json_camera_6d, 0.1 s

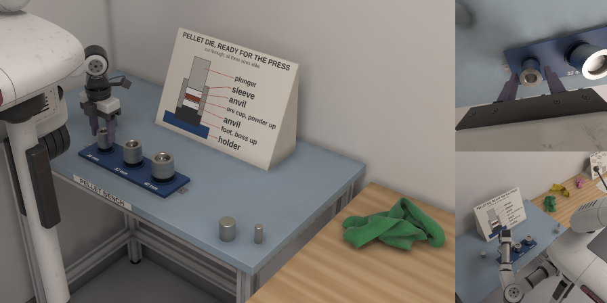R -343 -47 1797, -1 84 54, 79 34 -51, 53. Base. Camera 992, 0 -84 -54
{"arm": {"position": [-0.343, -0.047, 1.797], "rotation": [0.615, -0.424, 0.665, 0.789, 0.340, -0.512], "gripper": 0.053}, "base": [0.000, 0.000, 0.000]}

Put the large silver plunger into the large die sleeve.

{"arm": {"position": [-0.343, -0.056, 1.791], "rotation": [0.615, -0.424, 0.665, 0.788, 0.341, -0.512], "gripper": 0.053}, "base": [0.000, 0.000, 0.000]}
